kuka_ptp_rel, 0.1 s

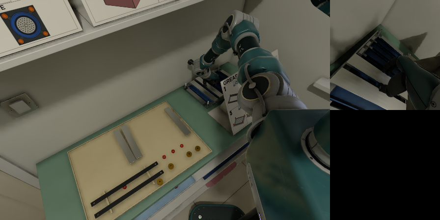R joints 44 95 -112 71 -99 48 -46, 71 -733 890, 0 1 -100, -80 -60 -1, 29, tips 16 26 124, 24 70 125, 6 70 125, -10 43 56, -22 41 51. Torso joints 849. Base. Camera 259 112 1649, 8 -65 -76, -100 -4 -7

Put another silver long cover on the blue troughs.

GRIP(14.7)
